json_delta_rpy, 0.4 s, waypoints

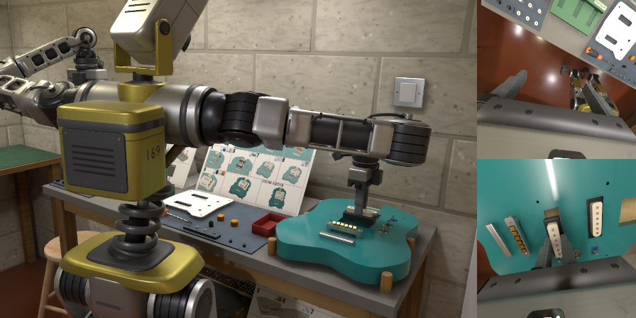R 391 -433 95, -1 0 -100, 97 -24 -1, 17. L 305 370 322, 0 0 -100, 0 -100 0, 110. Base. Camera -687 -487 503, 90 34 -26, 36 -93 1

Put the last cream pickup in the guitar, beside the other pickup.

{"right": {"position": {"x": 0.7, "y": -0.5, "z": -1.0}, "rotation": {"roll": -0.1, "pitch": -0.2, "yaw": 0.0}, "grip": 0.00}, "left": {"position": {"x": -0.1, "y": 0.2, "z": 0.0}}}
